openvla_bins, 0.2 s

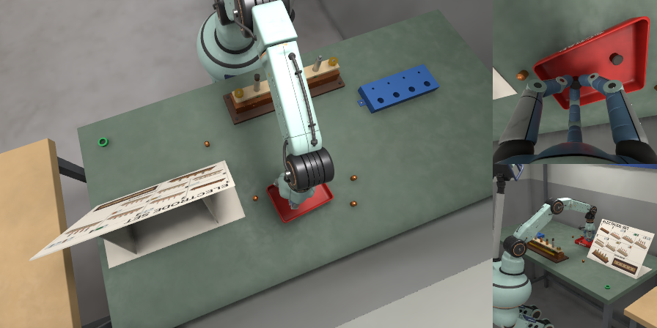R 129 85 718, 3 30 95, 89 42 -16, 10, tips 0 -12 146, 12 8 146, -11 6 146. Base. Camera 760, -2 -30 -95

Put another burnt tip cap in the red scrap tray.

128 132 139 128 128 128 0 128 128 128 128 128 128 128 128 128 128 128 128
